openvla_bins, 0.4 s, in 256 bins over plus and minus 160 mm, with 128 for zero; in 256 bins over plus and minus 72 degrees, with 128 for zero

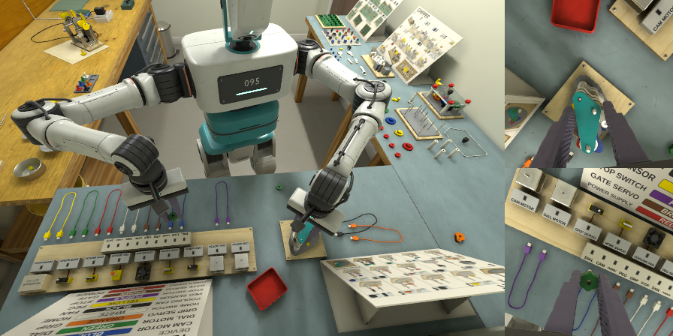R -219 129 623, -2 59 81, -92 29 -24, 23. L 151 190 676, -2 59 81, -81 -49 33, 40. Base. Camera 782, 2 -59 -81

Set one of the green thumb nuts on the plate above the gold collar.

140 130 129 128 120 118 1 128 117 115 128 128 128 79 128 128 128
